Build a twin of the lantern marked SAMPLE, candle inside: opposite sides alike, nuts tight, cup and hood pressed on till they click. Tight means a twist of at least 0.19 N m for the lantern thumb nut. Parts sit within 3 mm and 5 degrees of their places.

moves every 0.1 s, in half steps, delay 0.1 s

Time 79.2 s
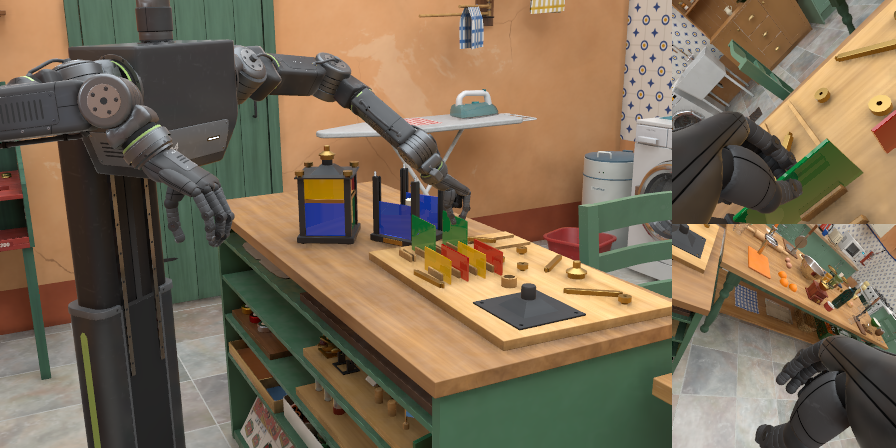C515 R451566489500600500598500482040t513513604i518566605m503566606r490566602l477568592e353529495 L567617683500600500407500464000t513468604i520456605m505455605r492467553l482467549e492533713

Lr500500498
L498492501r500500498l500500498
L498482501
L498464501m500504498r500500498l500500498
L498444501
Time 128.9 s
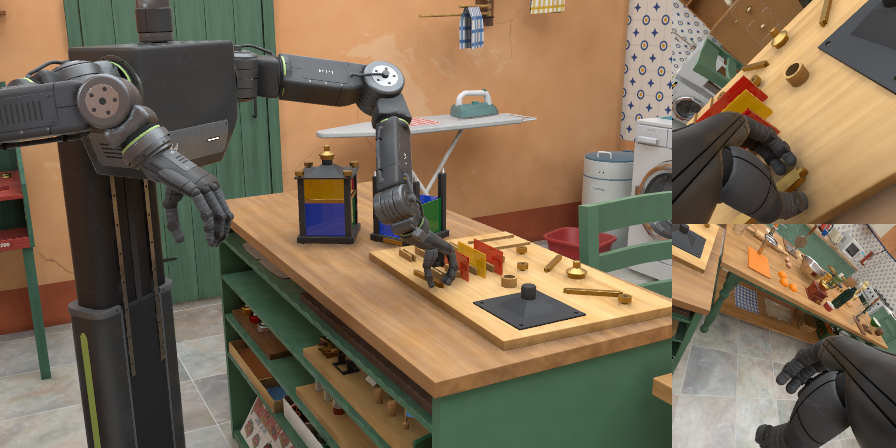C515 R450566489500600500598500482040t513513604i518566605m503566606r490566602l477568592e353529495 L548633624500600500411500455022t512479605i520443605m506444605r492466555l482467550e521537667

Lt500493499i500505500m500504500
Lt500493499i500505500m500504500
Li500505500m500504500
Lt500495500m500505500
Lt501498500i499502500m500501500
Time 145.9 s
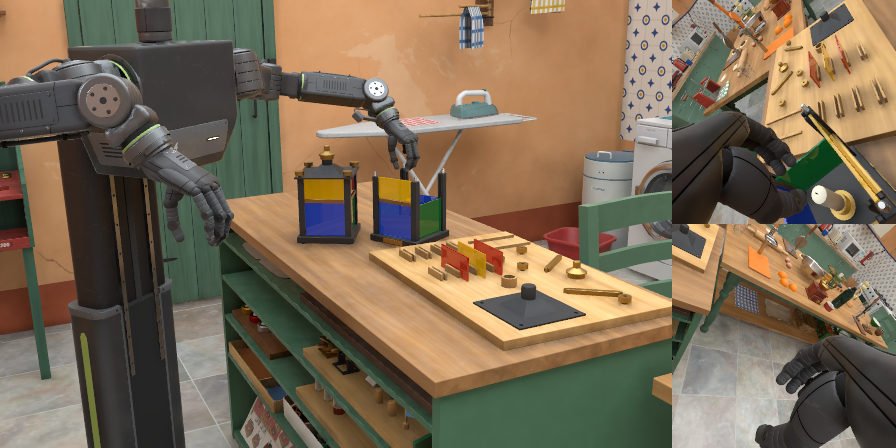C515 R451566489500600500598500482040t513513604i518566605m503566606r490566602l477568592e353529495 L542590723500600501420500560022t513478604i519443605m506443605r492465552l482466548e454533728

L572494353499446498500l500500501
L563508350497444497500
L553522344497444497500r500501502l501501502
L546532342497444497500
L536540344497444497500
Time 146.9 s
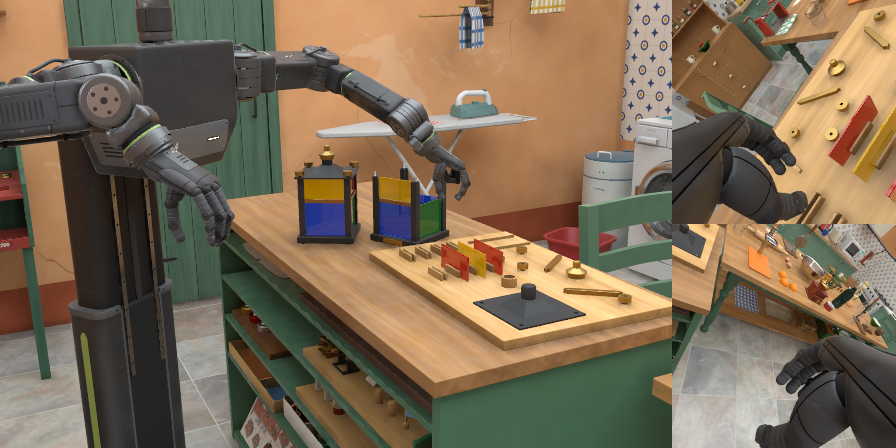C515 R451566489500600500598500482040t513513604i518566605m503566606r490566602l477568592e353529495 L561600666499600501400499491023t513479604i519443605m506443605r492467556l482468550e489529716

L489574380499462496500
L488566405499474498500
L490544442
hold
L495508491
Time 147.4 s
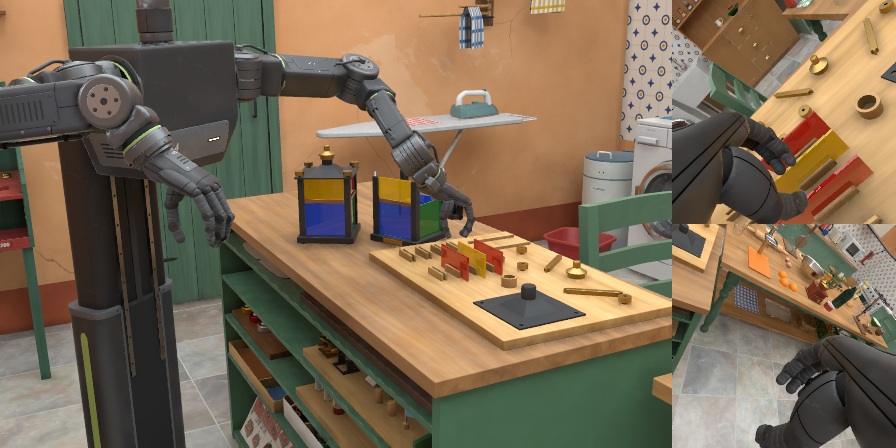C515 R451566489500600500598500482040t513513604i518566605m503566606r490566602l477568592e353529495 L560614642500600500406500466023t513479604i519443605m506443605r492467556l482468550e509534696

hold
L498500501
hold
hold
hold
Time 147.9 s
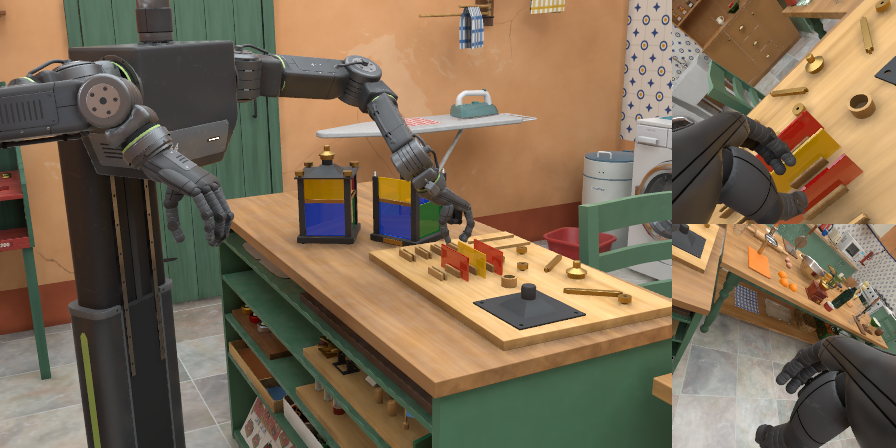C515 R451566489500600500598500482040t513513604i518566605m503566606r490566602l477568592e353529495 L559615641500600500406500466023t513479604i519443605m506443605r492467556l482468550e510535694

L499498504
hold
hold
hold
hold
L498520501500498500500
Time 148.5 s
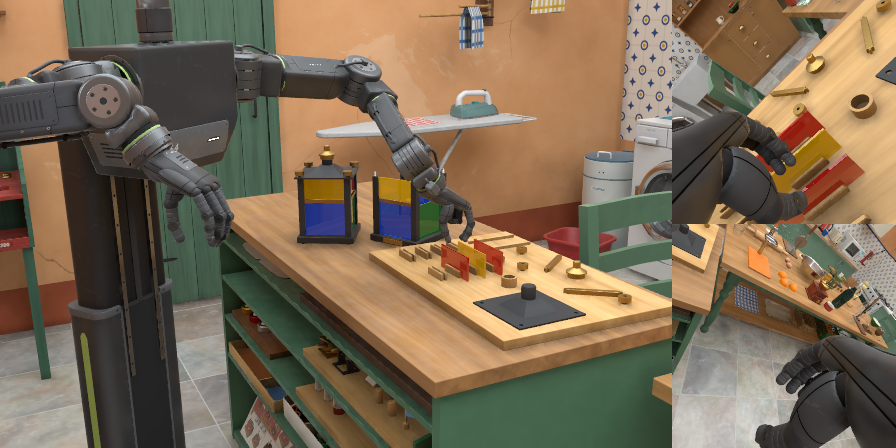C515 R451566489500600500598500482040t513513604i518566605m503566606r490566602l477568592e353529495 L560615641500600500406500466023t513479604i519443605m506443605r492467556l482468550e510535695

L496540501500496500500t500499500i501502500m500502500
L496554501t500496500i501504500m500504500
L499554503i500504500
L499538503t500500501i500501500m500499500
Lt500496499i499502499m500502499r500499499l500500499
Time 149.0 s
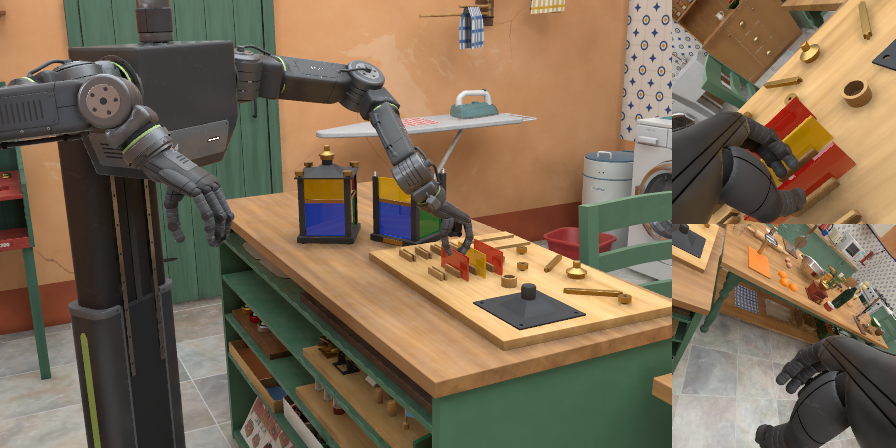C515 R451566489500600500598500482040t513513604i518566605m503566606r490566602l477568592e353529495 L560624641500600500407500464017t513476604i520446605m505446605r492467556l482468550e511538691

Lt500499500i500501500m500501500r500499500l500499500
L498502501t500497499m500501500
L498500501t501495499i500503500m500502500r500500499l500500499
Lt500497501m500503501r499500500l500501500
Li500504500m500503501
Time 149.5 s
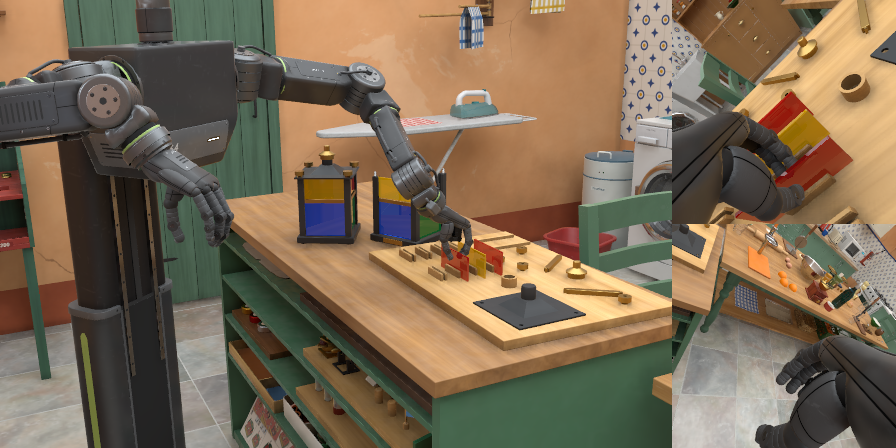C515 R451566489500600500598500482040t513513604i518566605m503566606r490566602l477568592e353529495 L559625642500600500407500464010t513471604i520449605m505448605r492466555l482467550e511539691

Lt499498501i500504501m500504501r500500501l500500501
Lt500495500i500504500m500505500
Lt500494500i500505500m500506500
Lt500495500i500506500m500506500
Lt500498499i500501499m500501499
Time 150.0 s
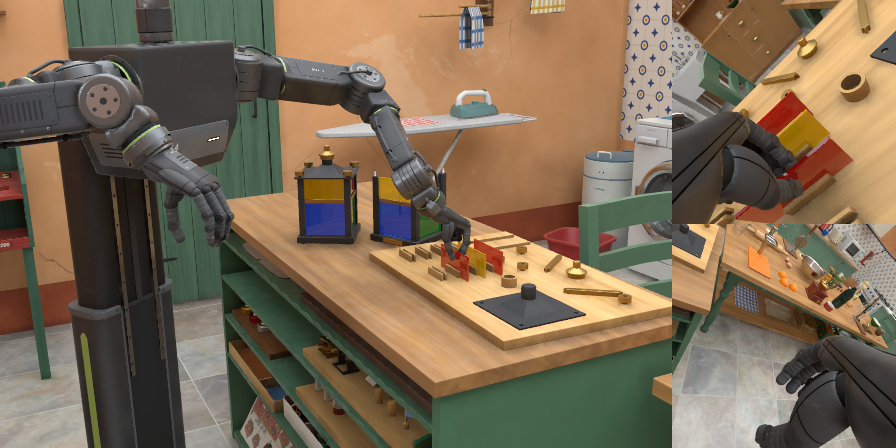C515 R451566489500600500598500482040t513513604i518566605m503566606r490566602l477568592e353529495 L559625642500600500407500464002t513468605i520454606m506454606r492466556l482467550e511539691

Lt501493497i499503498m499502498r500500499l500500499
Lt501488495i499504497m499504497r500500497l501500498
Lt501487495i499505498
Li498506498m500506497l501500498
Li498506498r500500498l501500498
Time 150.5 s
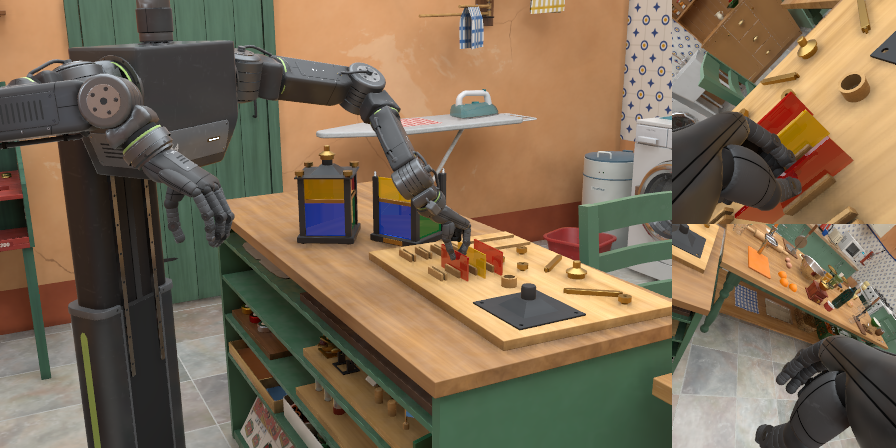C515 R451566489500600500598500482040t513513604i518566605m503566606r490566602l477568592e353529495 L560625642500600500407500464000t513466604i520454605m505454605r492466553l483467549e511539691

Lr500500498
L498492501r500500498l500500498
L499482503
L499464503r500500498l500500498
L499446503
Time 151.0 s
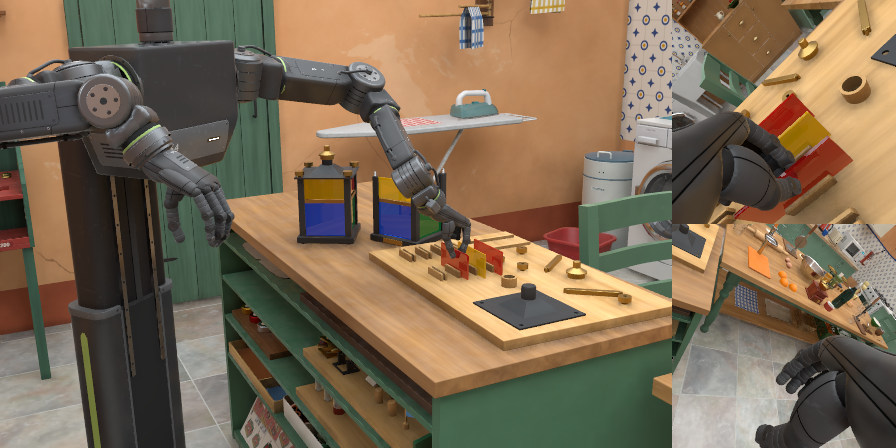C515 R451566489500600500598500482040t513513604i518566605m503566606r490566602l477568592e353529495 L559624642500600500407500464000t513466604i520454605m506454605r492466551l483467546e511539691

L498444501r500500498l500499498
hold
L498480501
Lr499499499l500499499
hold
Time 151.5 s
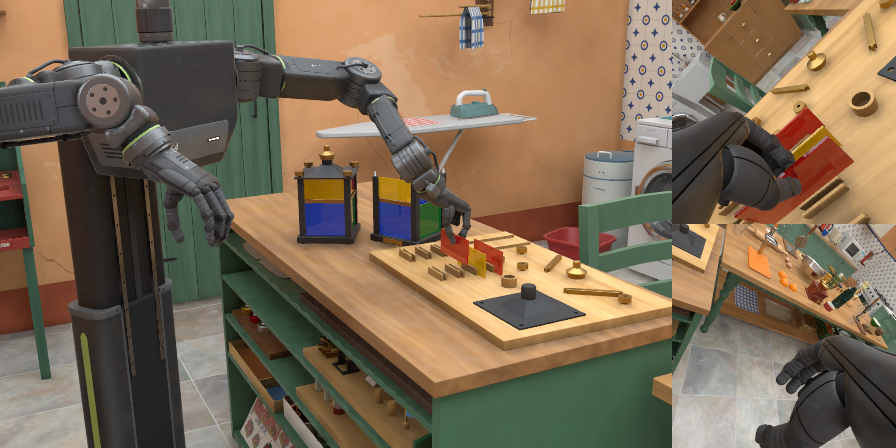C515 R451566489500600500598500482040t513513604i518566605m503566606r490566602l477568592e353529495 L559616642500600500407500464000t513466604i520454605m506454605r492466548l482466544e510536694

hold
L502480520
L504460545500502500500t501489496r500499499
L508438577500512500500
L508426603500524500500
L505422620499534498500
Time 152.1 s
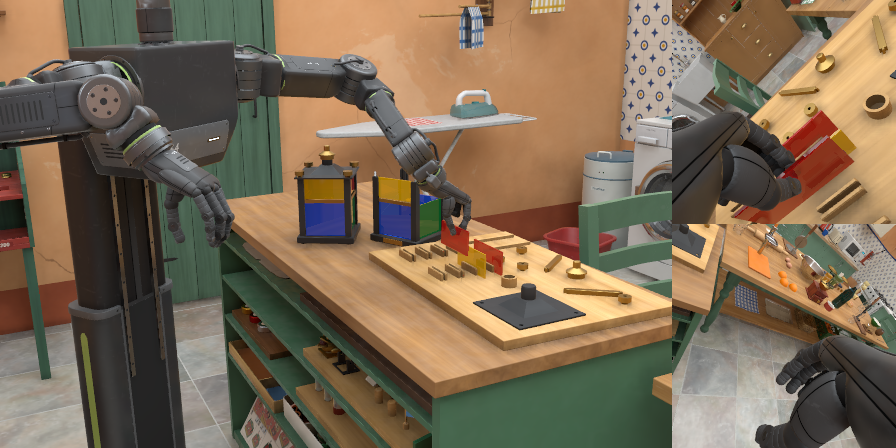C515 R451566489500600500598500482040t513513604i518566605m503566606r490566602l477568592e353529495 L560611647500600500406500466000t513466604i520454605m506454605r491465547l482465543e506533700

L497422629499540498500
L490426631500542500500
L486428633500544500500e373488576
L480432635500546500500e376492565
L476436636499548498500e382494552
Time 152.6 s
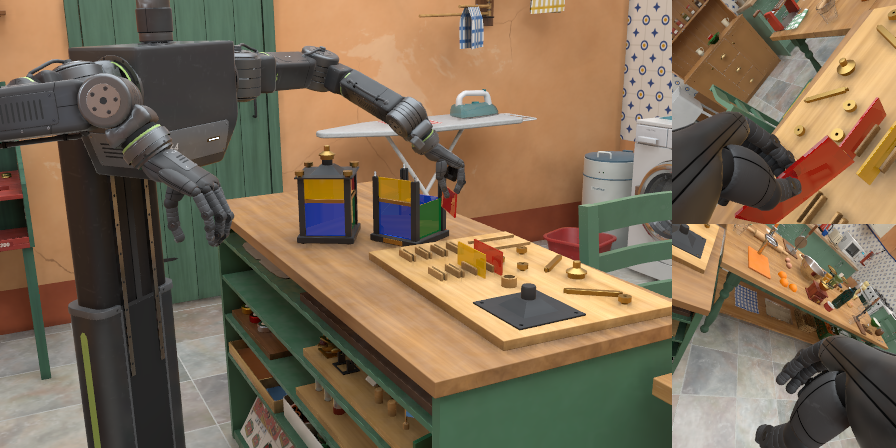C515 R451566489500600500598500482040t513513604i518566605m503566606r490566602l477568592e353529495 L560596672500600500400500491000t513466604i520454605m506454605r491465547l482465543e484528719

L470442636499550498500e391498539
L464446637501550497500
L456446638501550497500
L447448637500550500500
L438452633500550500500e432522509
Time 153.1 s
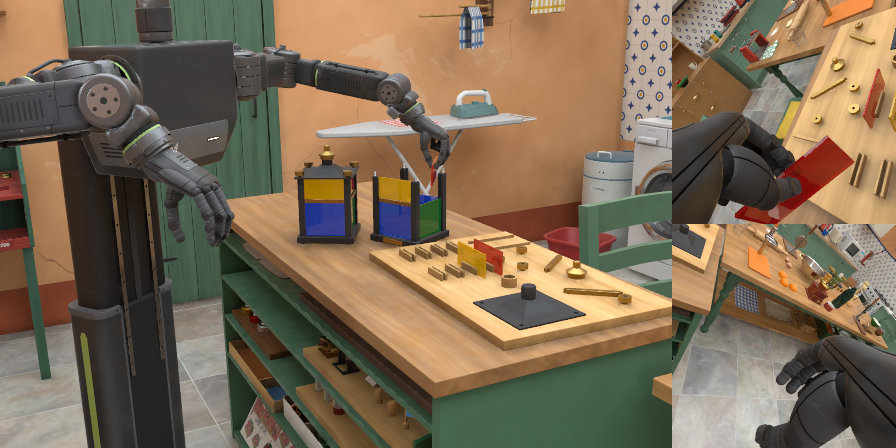C515 R451566489500600500598500482040t513513604i518566605m503566606r490566602l477568592e353529495 L554584700500600500403500525000t513466604i519454605m506454605r491465547l482465543e462528727

L433458631500550500500
L425468627499552498500
L419480621500550500500
L422496603500540500500
L433512580501530502500e484500501
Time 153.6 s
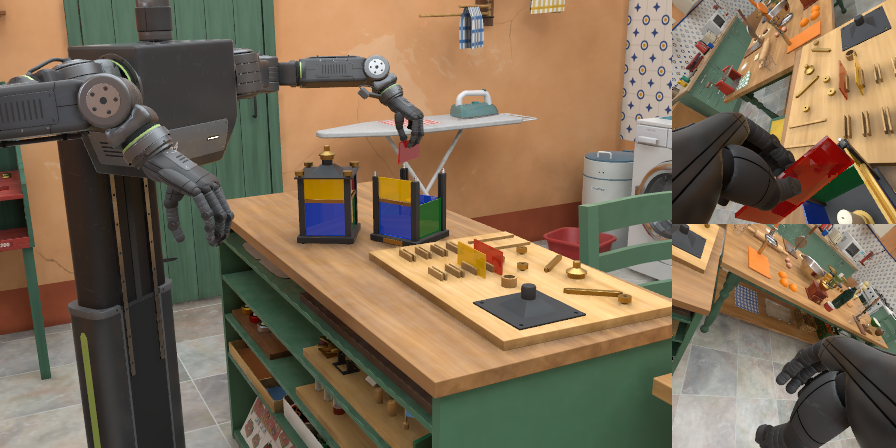C515 R451566489500600500598500482040t513513604i518566605m503566606r490566602l477568592e353528495 L541577726501600500417501556000t513466604i519454605m506454605r491465547l482465543e450532729

L453528551e490496501
L474538525e498498501
L490532507e500500500
L496518501
hold
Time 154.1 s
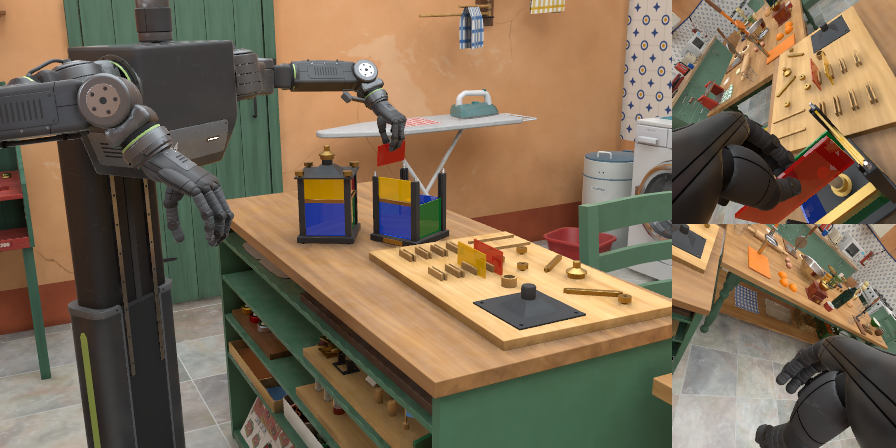C515 R451566489500600500598500482040t513513604i518566605m503566606r490566602l477568592e353529495 L532581737501600500425501566000t513466604i519454605m506454605r491465547l482465543e448533729

hold
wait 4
L497500497
hold
hold
hold
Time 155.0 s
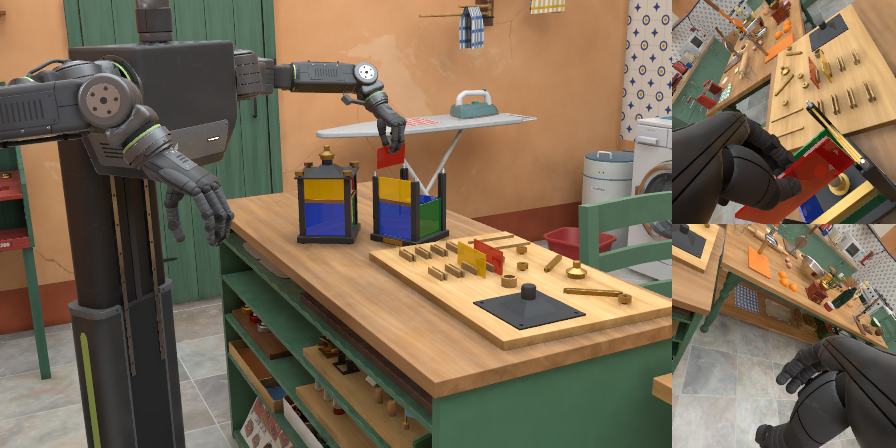C515 R451566489500600500598500482040t513513604i518566605m503566606r490566602l477568592e353529495 L532583737500600500425500566000t513466604i519454605m506454605r491465547l482465543e447533729

hold
L500504500
L501508502
L500514500
L498514501
L497510499
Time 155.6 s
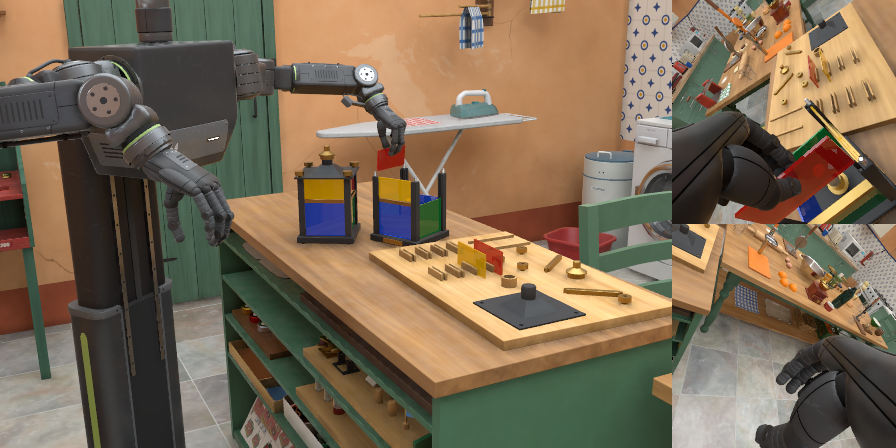C515 R451566489500600500598500482040t513513604i518566605m503566606r490566602l477568592e353529495 L532584737500600500425500566000t513466604i519454605m506454605r491465547l482465543e448533729

hold
hold
hold
L497502499501500497500
L497506499503498497500
L497508499
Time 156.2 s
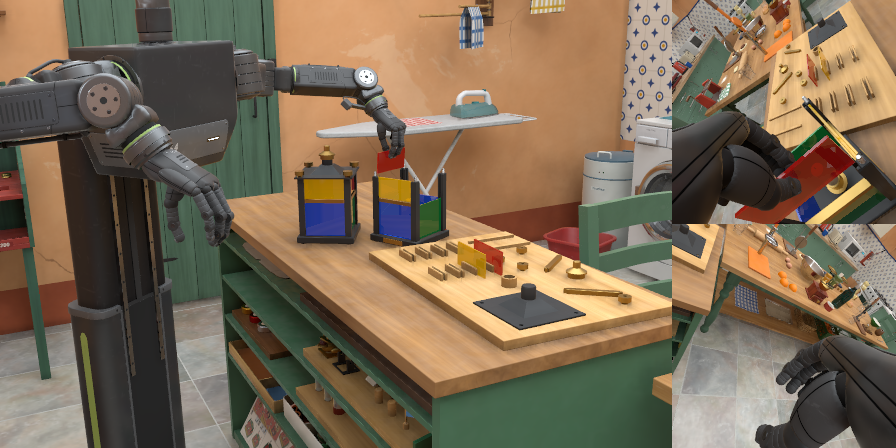C515 R451566489500600500598500482040t513513604i518566605m503566606r490566602l477568592e353529495 L532586737501600501425500566000t513466604i519454605m506454605r491465547l482465543e447534729

L498510501
L498512501
L500514500
hold
hold
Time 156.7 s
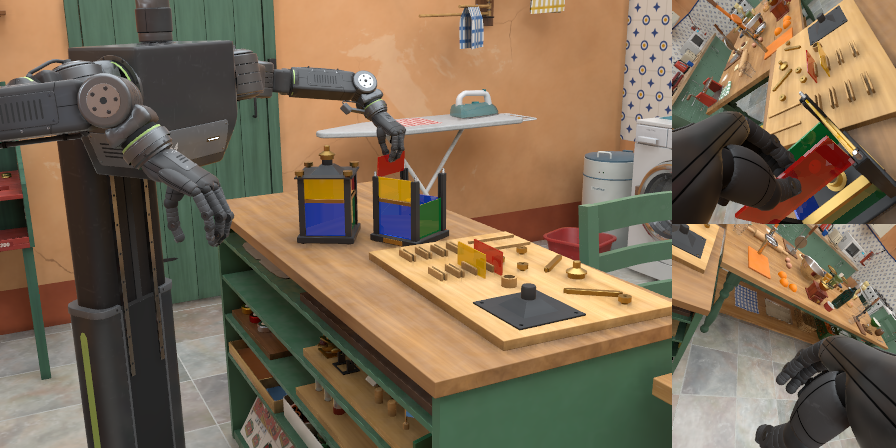C515 R451566489500600500598500482040t513513604i518566605m503566606r490566602l477568592e353529495 L532588737501600501425500566000t513466604i519454605m506454605r491465547l482465543e447534729

hold
hold
L494514502
L493530504
L493550504
L497558503
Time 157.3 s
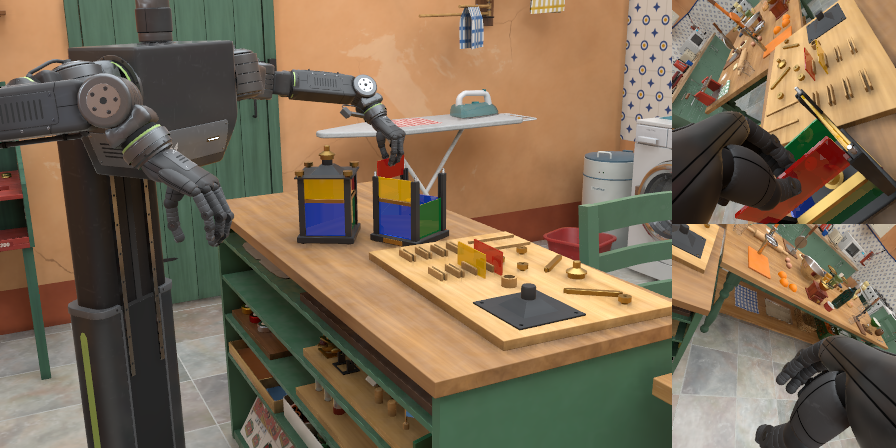C515 R451566489500600500598500482040t513513604i518566605m503566606r490566602l477568592e353529495 L531591737501600501425500566000t513466604i519454605m506454605r491465547l482465543e447535728

L498554501
L499540503
L498524501
hold
hold
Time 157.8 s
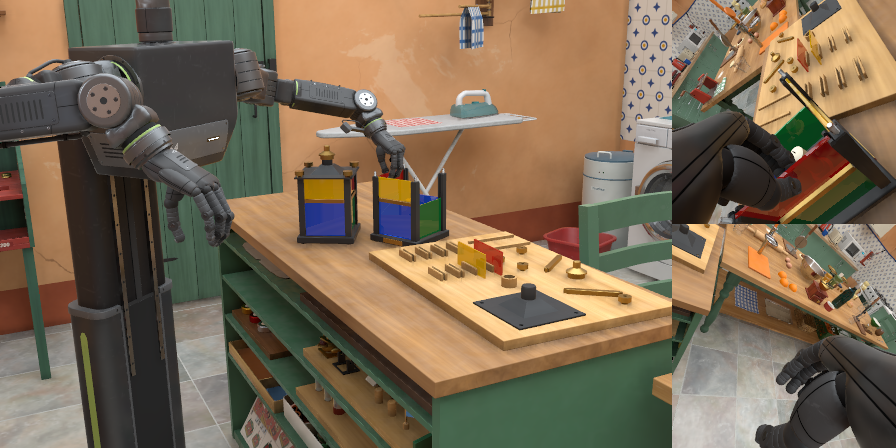C515 R451566489500600500598500482040t513513604i518566605m503566606r490566602l477568592e353529495 L531600738501600501425500566000t513466604i520454605m506454605r491465547l482465543e449539728

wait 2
L498500501t501495499i500503499m499503499
L496498501t500499500i500500501m500501500
Lt500501500i500499500m500499500
L496492501t500502500i499498500m500498500
L498466501i500498499m500498499
L498432501t500503499i500498499m500498499
L497394499t500508500i500492500m500492500r500500502l500500502
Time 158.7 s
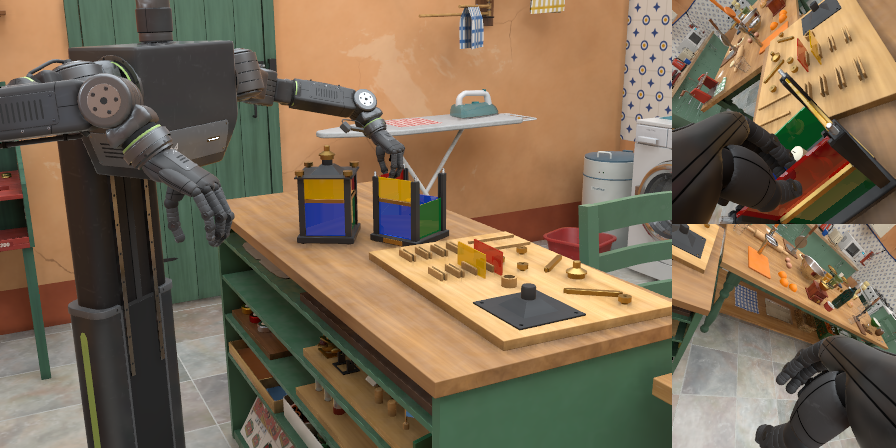C515 R451566489500600500598500482040t513513604i518566605m503566606r490566602l477568592e353529495 L531599738501600501425500566004t512469605i519451606m505451605r491465547l482465543e448538728

L497372499t500510500i500491500m500491500r500501503l500501503
L497372499r500503504l501502503
L496390499r500501505l500501504
L497428497e499470503
L497462499r500499503l500500503e498480501
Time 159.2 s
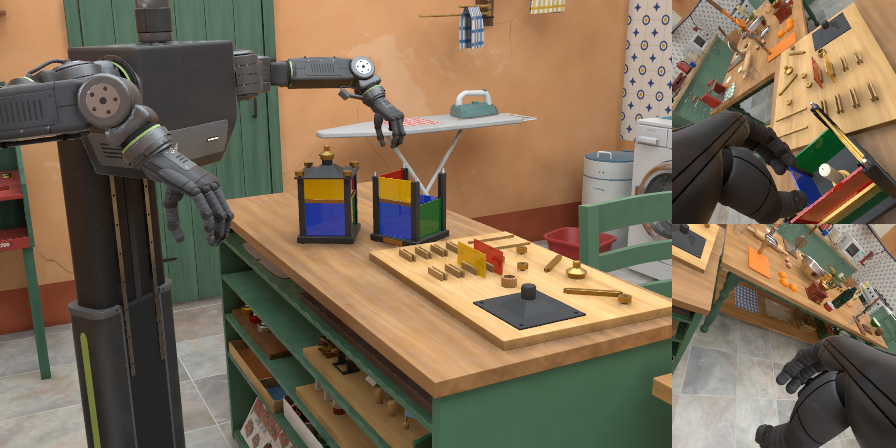C515 R450566489500600500598500482040t513513604i518566605m503566606r490566602l477568592e353529495 L531577738502600502424500566023t512478604i520443605m506442605r492467552l482467547e445531729

Lr500500502
hold
Lr500500501
hold
B504498496
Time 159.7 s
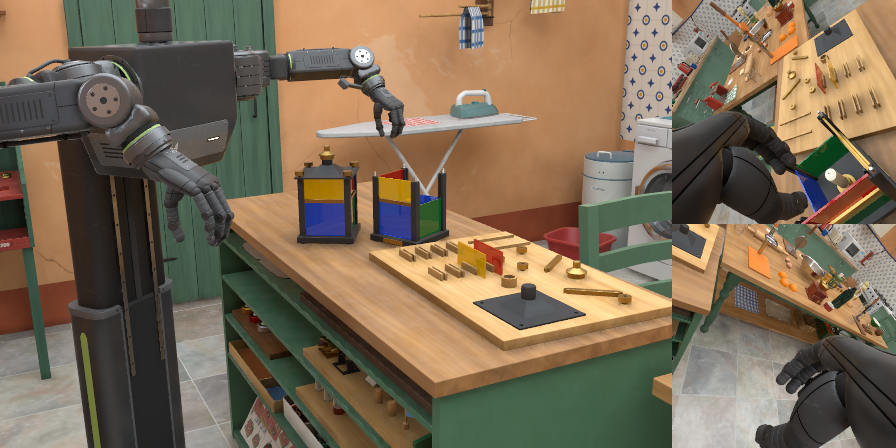C515 R451566489500600500598500482040t513513604i518566605m503566606r490566602l477568592e353529495 L531572738501600501425500566024t512479604i520442605m506442605r492466555l482467550e445528729

B515492483
B528485467
B538480456
B539479455
B533482463
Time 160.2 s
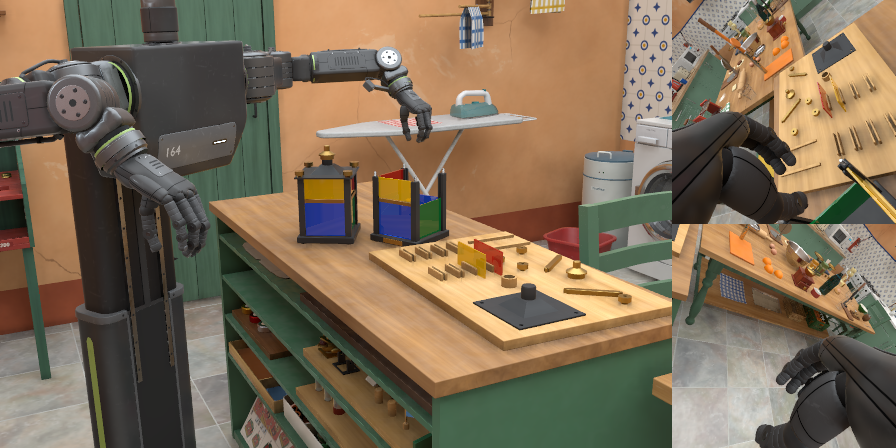C515 R444566470500600500596500471040t513513604i518566605m503566606r490566602l477568592e348529488 L553572708501600501433500574024t512479604i520442605m506442605r492466555l482467550e467528709

B519490478
hold
hold
hold
hold
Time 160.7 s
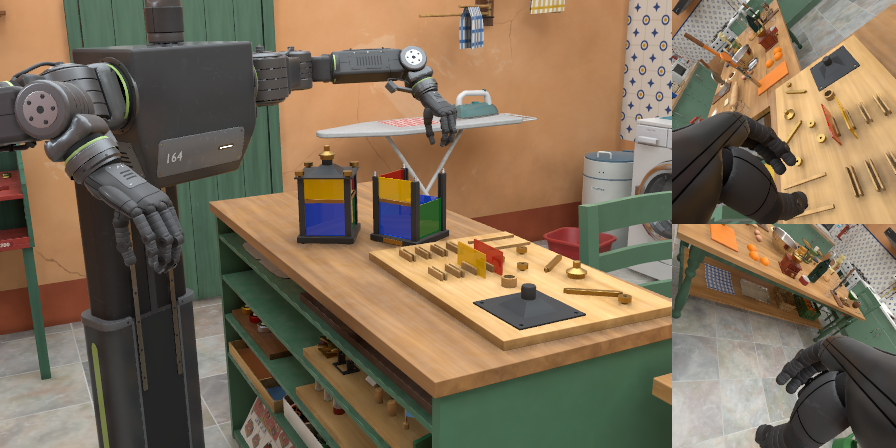C515 R440565466500600499594499467040t513513604i518566605m503566606r490566602l477568592e345529486 L557572699502600501436501576024t512479604i520442605m506442605r492466555l482467550e472528702

hold
hold
hold
hold
hold
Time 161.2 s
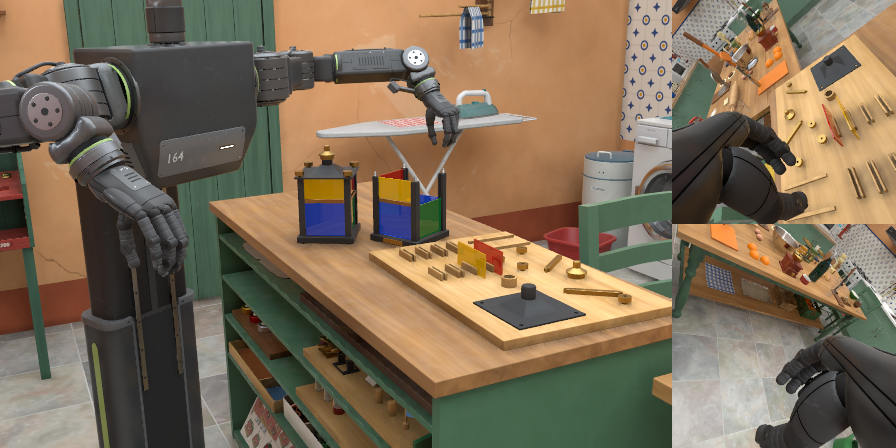C515 R441566464500600500594500467040t513513604i518566605m503566606r490566602l477568592e346529485 L559572697502600501436500577024t512479604i520442605m506442605r492466555l482467550e473528702

hold
hold
hold
hold
L525502486500498500500t500501500i500499500m500499500
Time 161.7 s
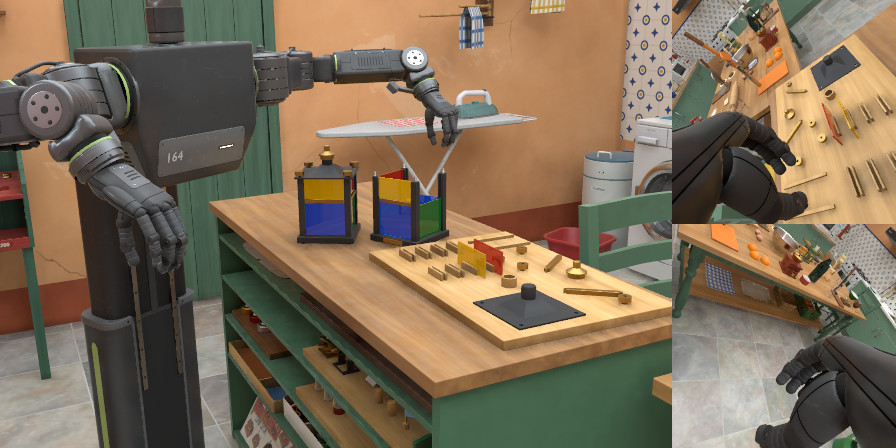C515 R441566464500600500594500467040t513513604i518566605m503566606r490566602l477568592e346529485 L559572698502600501436500577024t512479604i520442605m506442605r492466555l482467550e473528702

L553510470500496500500
L588530453500492500500
L608550438500486500500
L617564425500482500500
L616570417500480500500
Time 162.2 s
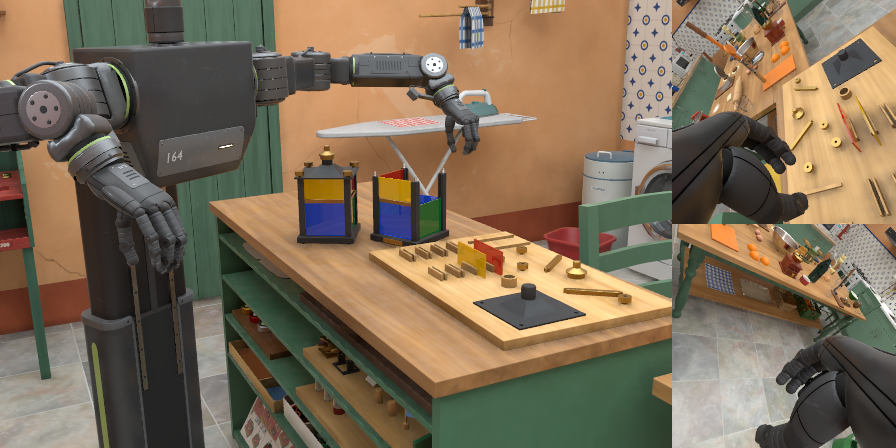C515 R441566465500600500594500467040t513513604i518566605m503566606r490566602l477568592e346529485 L575579689500600501431500572026t512480604i520441605m506441605r492466555l482467550e488529699

L612572410500480500500
L609572406499480498500
L607572403499480498500
L607572401499480498500
L605572395501482497500
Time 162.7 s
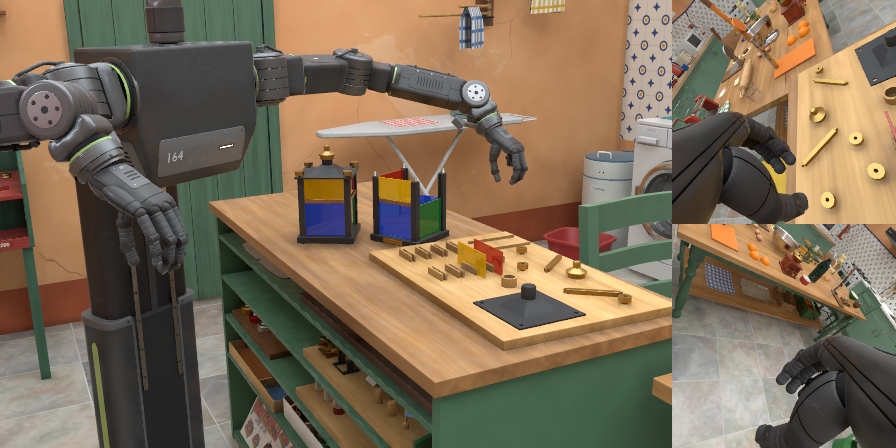C515 R441566464500600500594500467040t513513604i518566605m503566606r490566602l477568592e346529485 L595592672499600500423500563026t512480604i520441605m506441605r492466555l482467550e505529689

L600568394501482497500
L586554401501486497500
L567538415501488497500
L540522443
hold
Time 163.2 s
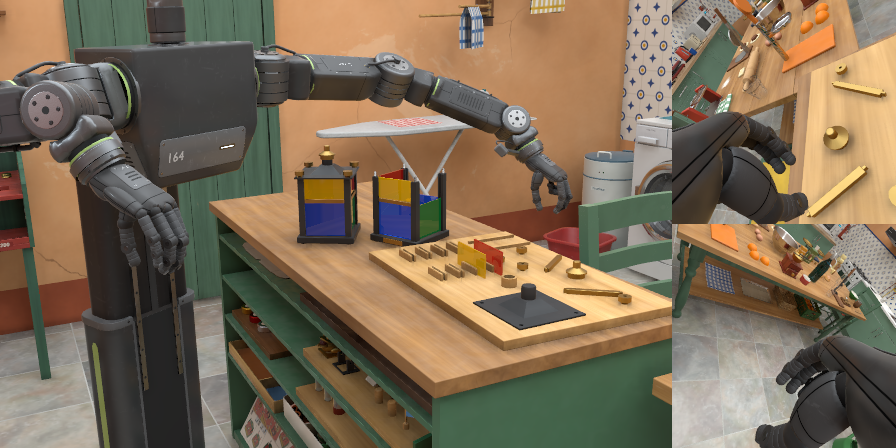C515 R441566464500600500594500467040t513513604i518566605m503566606r490566602l477568592e346529486 L614604653499600500417499555026t512480604i520441605m506441605r492466555l482467550e526532669

hold
hold
hold
hold
R498504501 L497502499
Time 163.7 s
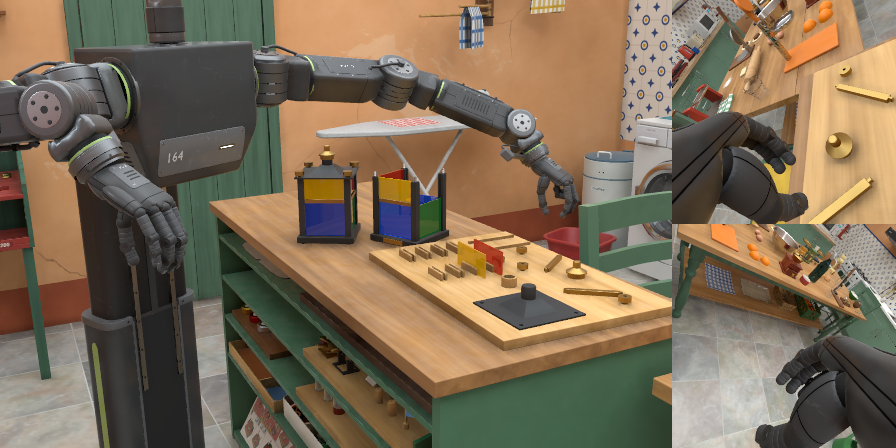C515 R441566464500600500594500467040t513513604i518566605m503566606r490566602l477568592e346529486 L615605651500600500416500554026t512480604i520441605m506441605r492466555l482467550e528534665

R498516501e502516499 L497514499e502518499
R496534501e502534499 L498532501e501538497
R496554501e502548499 L498552501e503554495
R498564501e500552500 L498562501e504562492
R498558501e502550499 L498556501e503556495
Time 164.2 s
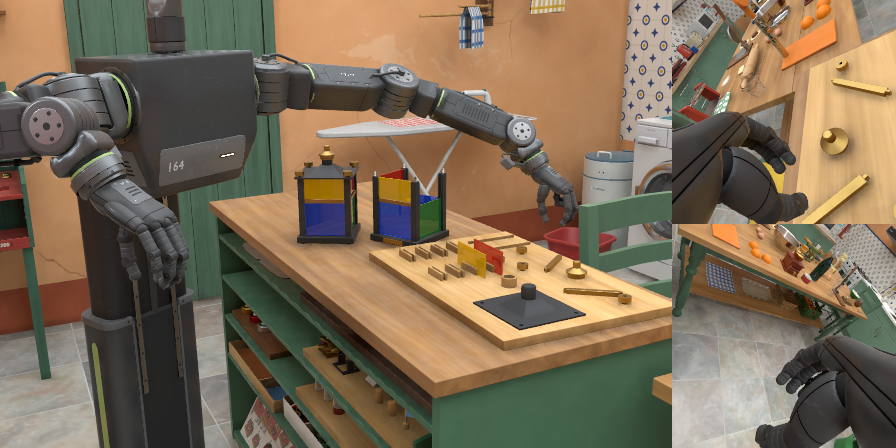C515 R441572464500600500594500467040t513513604i518566605m503566606r490566602l477568592e346533486 L615611650500600500416500554026t512480604i520441605m506441605r492466555l482467550e528538664

R497548499e502548499 L498548501e501550497
R497546499e502546499 L496544501e502548499
R496542501e502542499 L496540501e502544499
R498538501e501542497 L496536501e502540499
R498526501e501538497 L498524501e499532504
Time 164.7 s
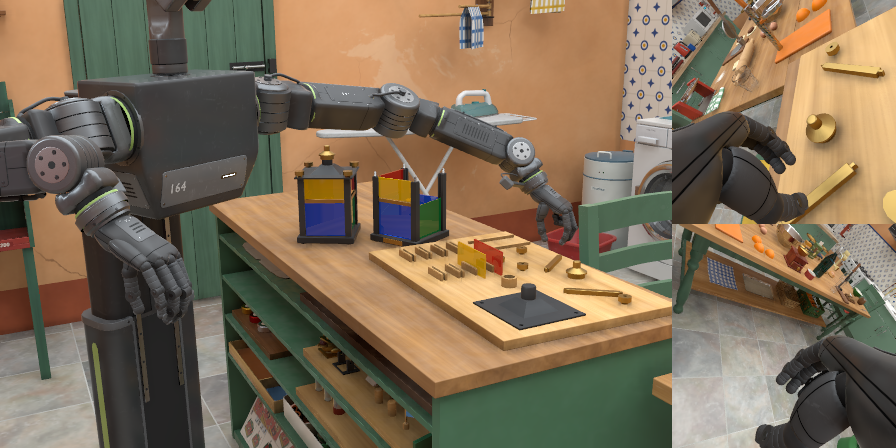C515 R441582464500600500594500467040t513513604i518566605m503566606r490566602l477568592e346543486 L615621650500600500416500554026t512480604i520441605m506441605r492466555l482467550e528549664

hold
hold
hold
hold
hold
L498520501500496500500
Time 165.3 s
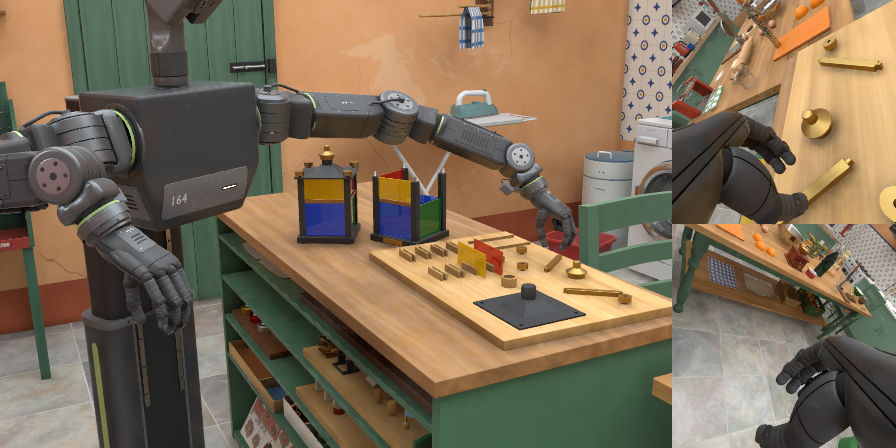C515 R441585464500600500594500467040t513513604i518566605m503566606r490566602l477568592e346548486 L615623651500600500416500554026t512480604i520441605m506441605r492466555l482467550e528553665

L499542503498494501500t500498500i500503500m500502500
L499556503t501496500i500502500m500501500
L499558503t501492498i500504499m500503499r500500498l500500499
L499542503t500499500i500501500m499500500r500500501l500500501e503542478
Lt500496499i500503499m500502499r500500499l501500500
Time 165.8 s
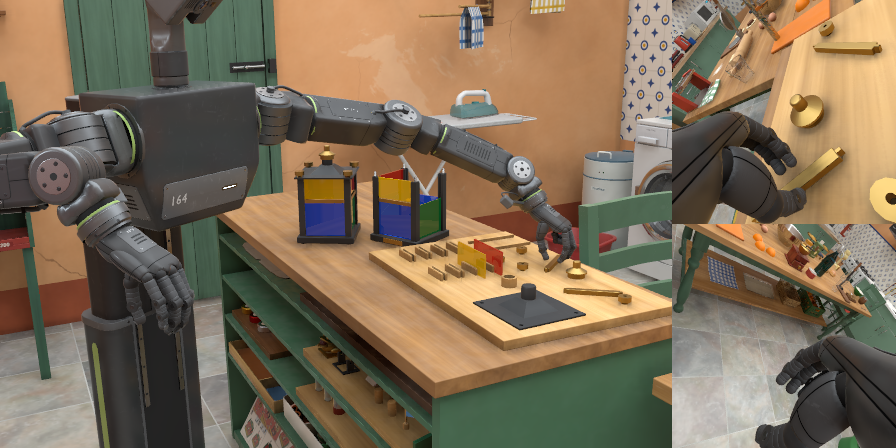C515 R441585464500600500594500467040t513513604i518566605m503566606r490566602l477568592e346548486 L615632651500600499415500552018t513475604i520444605m506443604r492466554l482467549e529558661

Lt500503501i500499501m500501501r500500501
R496498501 Lt500499500i500501500m500501500
Lt500494499i500503500m500503500r500500499l500500499
Lt501488497i499506498m500506498r500500497l500500498
Li499506498
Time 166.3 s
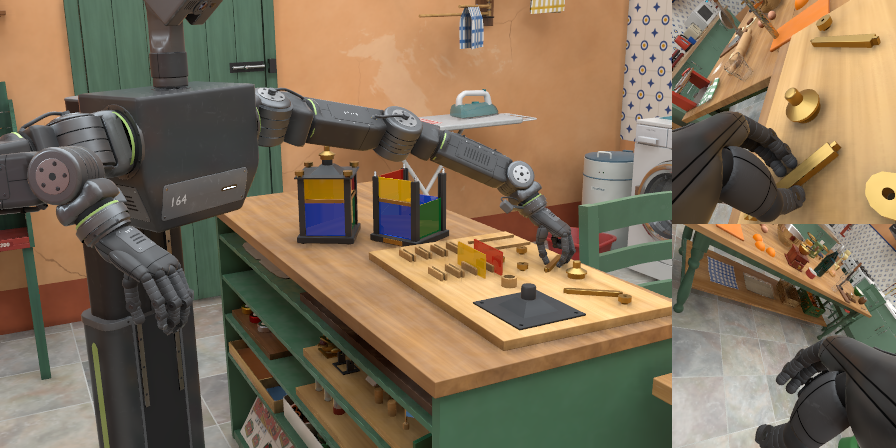C515 R441585464500600500594500467040t513513604i518566605m503566606r490566602l477568592e346548486 L615633651500600499415500552014t513472603i520445605m505446605r492466555l482467549e529561660

Lt501492498i499507499m500504499r500500498l501500498
Li500505499r500500498l501500498
Lm500504499r500500498
Lt500492497i500506498m499505498r500500498l500500498
Lr500500498l500500498
Lr500500498
Li499506499r500499498l500499498
hold
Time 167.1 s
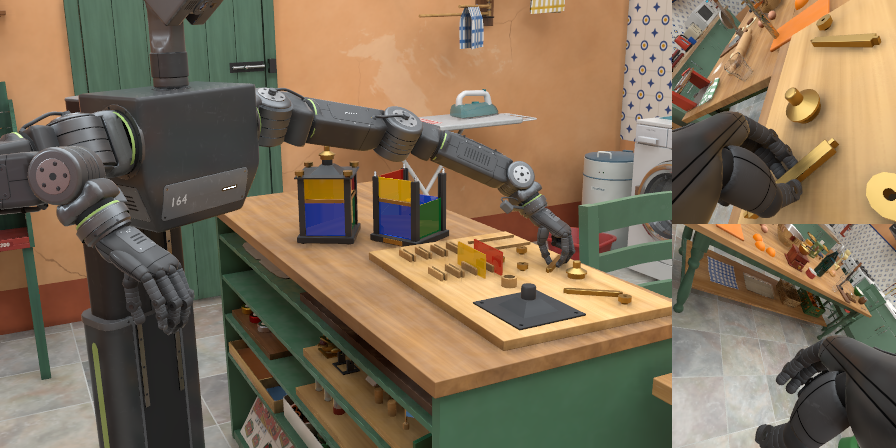C515 R441585464500600500594500467040t513513604i518566605m503566606r490566602l477568592e346548486 L616634651500600499415501552008t513469603i520448605m505448604r492466549l482467544e529561660

hold
L498496501
L497490499r499499499l500499500
L496468501
L496450501
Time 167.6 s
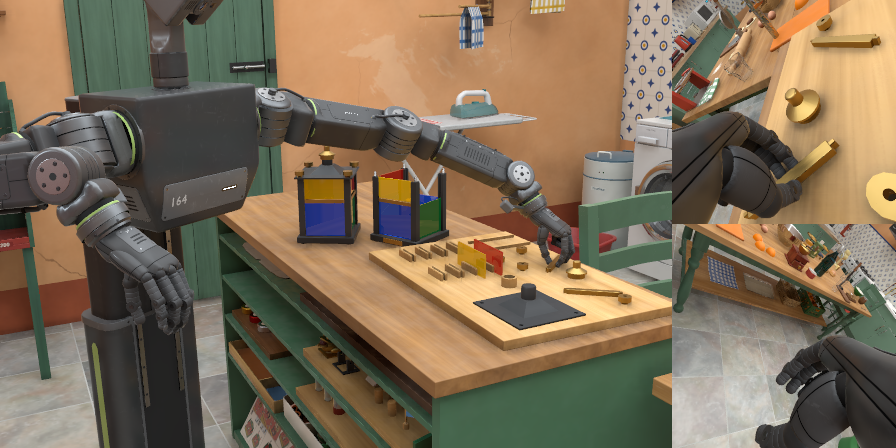C515 R441585464500600500594500467040t513513604i518566605m503566606r490566602l477568592e346548486 L615633651500600499415500552008t513469603i520448605m505448604r492465548l482466543e529561660

L497452503
L496468501
hold
hold
hold
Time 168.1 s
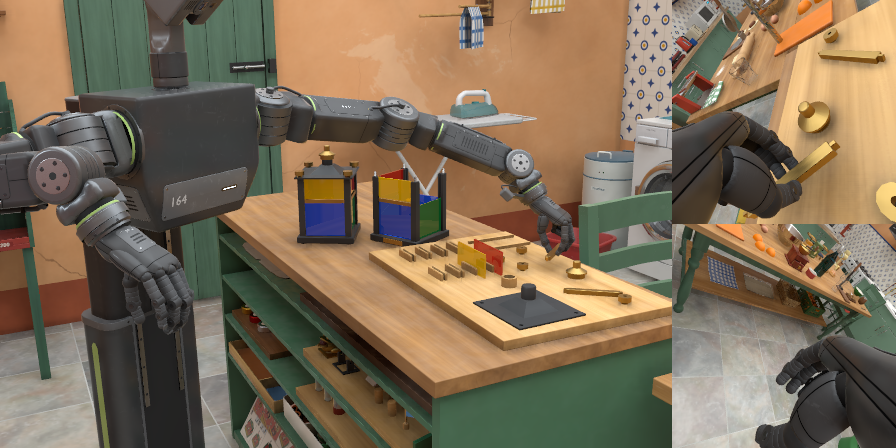C515 R441585464500600500594500467040t513513604i518566605m503566606r490566602l477568592e346548486 L615627651500600499415500552008t513469603i520449605m505448604r491465547l482465543e528556664

hold
hold
hold
L496496501
hold
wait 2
